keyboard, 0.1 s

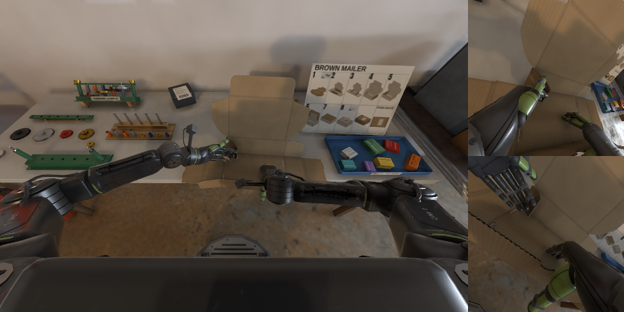R 111 576 268, 0 100 -1, 9 1 100, 96, tips 15 -12 123, 21 105 124, 4 110 125, -13 107 122, -28 103 103. L -8 507 335, 89 40 -23, -4 -43 -90, 0, tips 56 -104 74, 26 -102 125, 4 -106 125, -13 -107 122, -29 -104 102. Base. Head 0 55. Camera 1297, 0 82 57, 100 0 0

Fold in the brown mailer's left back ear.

R> x1 middle 0 -1 0 L> a10 r1 s1 e1 index -3 1 0
